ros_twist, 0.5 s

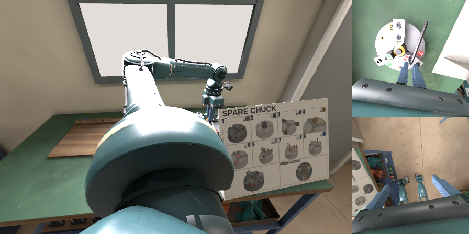R 475 -74 333, 0 0 -100, 0 -100 0, 110. L 302 601 121, 1 1 -100, 4 -100 -1, 12. Base. Head 80 34. Camera 46 87 489, 15 82 -56, 98 -18 0

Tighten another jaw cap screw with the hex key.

right_twist: {linear: {x: 0.000, y: 0.000, z: 0.000}, angular: {x: 0.00, y: 0.00, z: 0.00}}
right_gripper: {position: 0.110}
left_twist: {linear: {x: 0.045, y: 0.078, z: 0.002}, angular: {x: 0.00, y: 0.00, z: 0.09}}
left_gripper: {position: 0.012}
cmd_vel: {linear: {x: 0.000, y: 0.000}, angular: {z: 0.000}}
head: {pan: 0.00, tilt: 0.00}
